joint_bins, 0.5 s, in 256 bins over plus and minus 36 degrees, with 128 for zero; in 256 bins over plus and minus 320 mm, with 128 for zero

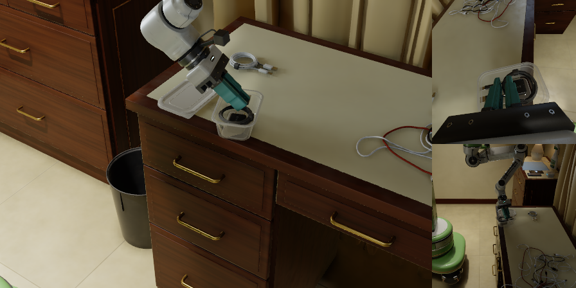R joints -2 104 122 136 -18 -48 82, 575 -349 57, 21 -69 -69, -96 -29 0, 12. Torso joints 330. Camera -319 -884 760, 65 44 -62, 55 -83 -1

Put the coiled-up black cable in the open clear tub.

128 125 130 127 130 128 128 73 128
